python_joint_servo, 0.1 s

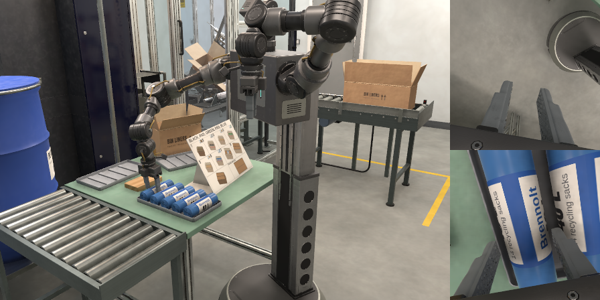R joints 70 30 -109 77 -64 -8 113, 496 -290 55, -10 -4 -99, -41 91 0, 62. L joints 155 53 -126 132 -81 39 -65, 362 366 529, 0 0 -100, -70 -71 0, 30. Torso joints 885. Base. Camera 1013 1396 826, -45 -83 -32, -88 48 -2
right.servo_j([1.223, 0.523, -1.894, 1.338, -1.113, -0.139, 1.978])
right.gripper.move(0.062)
left.servo_j([2.699, 0.926, -2.204, 2.298, -1.422, 0.675, -1.138])
left.gripper.move(0.030)
torso.move(0.885)
base.move(0.000, 0.000, 0.000)

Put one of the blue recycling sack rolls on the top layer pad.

right.servo_j([1.193, 0.509, -1.899, 1.296, -1.083, -0.144, 1.952])
left.servo_j([2.700, 0.927, -2.204, 2.300, -1.422, 0.675, -1.137])
